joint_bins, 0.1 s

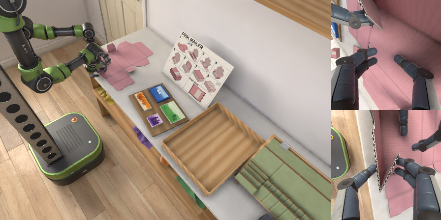R joints -15 -11 98 17 -99 8, 400 -76 40, 41 29 -87, 91 -1 42, 36, tips 0 -27 146, 12 27 147, -12 25 146. L joints -21 3 81 1 -83 -50, 477 -11 33, 21 -62 -75, -24 72 -66, 34, tips 0 25 145, 12 -26 146, -12 -25 147. Torso joints 731. Base. Camera 9 -1153 1089, 40 45 -80, 77 -63 4

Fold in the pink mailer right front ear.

128 128 128 128 128 128 71 128 128 128 128 127 128 128 128 128 128 128 128 128 128 128 125 128 128 128 128 128 128 128 128 128 128 128 128 128
